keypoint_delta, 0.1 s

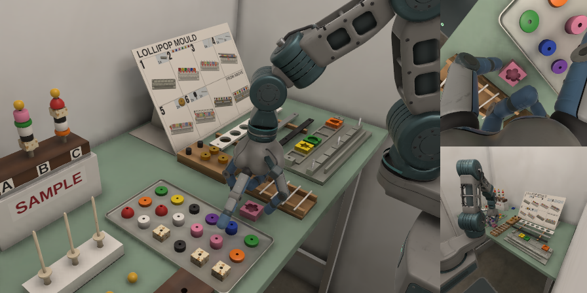R 96 543 668, -3 100 -5, -84 0 54, 59, tips 0 -39 158, 129 0 133, 0 39 158, 23 0 99. Base. Camera 1434, 2 52 85, 100 -4 0

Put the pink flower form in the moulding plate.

R501512499495501503503500498t500499500i500500500m500499501r500500500
